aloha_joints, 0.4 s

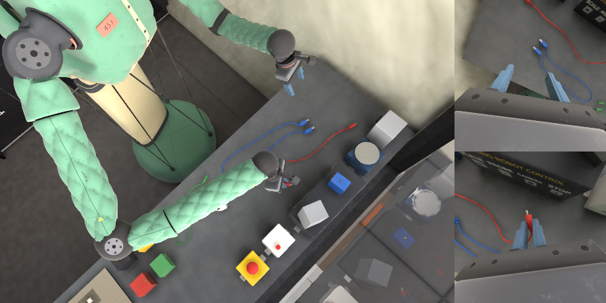R joints 50 41 -72 102 44 -72 47, 784 -151 95, 34 8 -94, 23 -97 0, 11. L joints 16 16 -18 122 16 -111 22, 681 174 214, 34 -3 -94, -9 -100 0, 66. Torso joints 900. Base. Camera 825 -440 1336, -22 24 -95, 89 44 -9
[0.281, 0.280, -0.322, 2.136, 0.286, -1.944, 0.379, 0.60, 0.876, 0.713, -1.255, 1.785, 0.774, -1.262, 0.824, 0.10, 0.900, 0.000, 0.000, 0.000]

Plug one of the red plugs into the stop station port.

[0.281, 0.280, -0.322, 2.134, 0.286, -1.943, 0.379, 0.60, 0.811, 0.869, -1.212, 1.857, 0.761, -1.251, 0.980, 0.00, 0.900, 0.000, 0.000, 0.000]
